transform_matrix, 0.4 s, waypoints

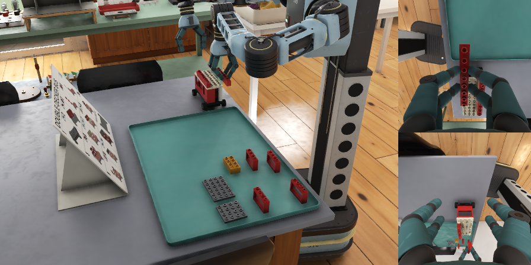R 471 -241 918, -8 33 -94, -97 -22 1, 80, tips 19 -48 131, 19 48 131, -19 48 131, -19 -48 131. L 381 63 917, -2 0 -100, 98 19 -2, 9, tips 19 12 129, 19 -13 131, -19 -13 130, -19 12 130. Base. Camera 574 1417 1510, -6 -85 -52, -100 9 -3
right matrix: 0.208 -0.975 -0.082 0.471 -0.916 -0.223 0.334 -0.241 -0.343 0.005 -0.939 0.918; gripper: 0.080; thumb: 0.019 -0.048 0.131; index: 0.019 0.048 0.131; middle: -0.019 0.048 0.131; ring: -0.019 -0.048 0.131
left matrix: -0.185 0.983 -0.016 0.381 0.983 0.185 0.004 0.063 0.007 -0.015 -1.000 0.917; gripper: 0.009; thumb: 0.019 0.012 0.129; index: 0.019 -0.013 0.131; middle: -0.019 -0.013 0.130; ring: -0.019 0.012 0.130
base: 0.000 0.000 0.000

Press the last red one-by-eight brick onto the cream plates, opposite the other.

right matrix: 0.208 -0.975 -0.082 0.471 -0.916 -0.223 0.334 -0.241 -0.344 0.006 -0.939 0.918; thumb: 0.019 -0.049 0.131; ring: -0.019 -0.047 0.131
left matrix: -0.215 0.976 -0.016 0.397 0.977 0.215 -0.004 -0.027 0.000 -0.016 -1.000 0.905; gripper: 0.000; thumb: 0.019 -0.008 0.118; index: 0.019 0.021 0.109; middle: -0.019 0.020 0.109; ring: -0.019 -0.021 0.108
